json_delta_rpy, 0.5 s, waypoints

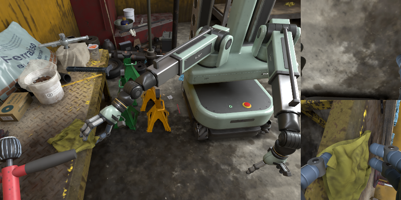R 497 -763 466, 56 -70 -44, 27 -35 90, 52, tips 0 -35 146, 12 34 147, -12 34 147. L 566 -18 196, 0 0 -100, 0 -100 0, 126, tips 0 75 145, 12 -74 147, -12 -74 147. Camera 916 -546 1024, -73 3 -68, 8 100 -4

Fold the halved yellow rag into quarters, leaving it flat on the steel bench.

{"right": {"position": {"x": -2.2, "y": 5.0, "z": 6.0}, "grip": 0.28, "thumb": {"thumb_x": 0.0, "thumb_y": 9.2, "thumb_z": 0.0}, "index": {"index_x": 0.0, "index_y": -9.1, "index_z": 0.1}, "middle": {"middle_x": 0.0, "middle_y": -9.1, "middle_z": 0.1}}}
